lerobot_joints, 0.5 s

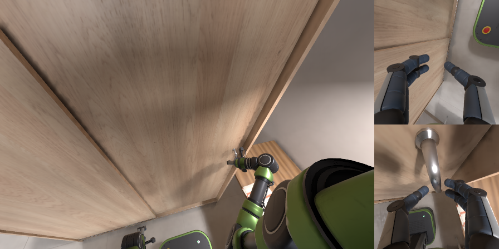R joints 47 -6 114 53 -106 53, 440 -411 1051, 55 -7 -83, -12 -99 0, 31, tips 0 -24 146, 12 23 147, -12 24 147. L joints -2 -30 89 0 -69 2, 253 217 767, 50 0 -87, -87 0 -50, 29, tips 0 24 145, 12 -22 147, -12 -23 147. Torso joints 806. Base. Head -14 46. Camera 109 -21 1814, 68 -17 -72, -25 -97 0
{"right_j1.pos": 47.1, "right_j2.pos": -6.5, "right_j3.pos": 113.8, "right_j4.pos": 52.6, "right_j5.pos": -105.8, "right_j6.pos": 53.1, "right_grip.pos": 25, "right_thumb_x.pos": 0.0, "right_thumb_y.pos": -24.5, "right_thumb_z.pos": 145.6, "right_index_x.pos": 11.5, "right_index_y.pos": 23.2, "right_index_z.pos": 146.7, "right_middle_x.pos": -11.5, "right_middle_y.pos": 24.1, "right_middle_z.pos": 146.6, "left_j1.pos": -1.8, "left_j2.pos": -29.6, "left_j3.pos": 88.8, "left_j4.pos": 0.1, "left_j5.pos": -69.3, "left_j6.pos": 1.5, "left_grip.pos": 23, "left_thumb_x.pos": 0.0, "left_thumb_y.pos": 23.6, "left_thumb_z.pos": 145.5, "left_index_x.pos": 11.5, "left_index_y.pos": -22.5, "left_index_z.pos": 146.7, "left_middle_x.pos": -11.5, "left_middle_y.pos": -22.5, "left_middle_z.pos": 146.7, "t1.pos": 806.2, "forward.pos": 0.0, "left.pos": 0.0, "turn_left.pos": 0.0, "pan.pos": -14.4, "tilt.pos": 45.8}

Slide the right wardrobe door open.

{"right_j1.pos": 47.1, "right_j2.pos": -6.1, "right_j3.pos": 113.5, "right_j4.pos": 52.6, "right_j5.pos": -105.9, "right_j6.pos": 53.2, "right_grip.pos": 10, "right_thumb_x.pos": 0.0, "right_thumb_y.pos": -11.3, "right_thumb_z.pos": 142.3, "right_index_x.pos": 11.5, "right_index_y.pos": 13.6, "right_index_z.pos": 144.5, "right_middle_x.pos": -11.5, "right_middle_y.pos": 14.3, "right_middle_z.pos": 144.4, "left_j1.pos": -1.8, "left_j2.pos": -29.6, "left_j3.pos": 88.8, "left_j4.pos": 0.1, "left_j5.pos": -69.3, "left_j6.pos": 1.5, "left_grip.pos": 23, "left_thumb_x.pos": 0.0, "left_thumb_y.pos": 23.0, "left_thumb_z.pos": 145.4, "left_index_x.pos": 11.5, "left_index_y.pos": -21.7, "left_index_z.pos": 146.6, "left_middle_x.pos": -11.5, "left_middle_y.pos": -22.0, "left_middle_z.pos": 146.6, "t1.pos": 806.2, "forward.pos": 0.0, "left.pos": 0.0, "turn_left.pos": 0.0, "pan.pos": -14.3, "tilt.pos": 45.8}
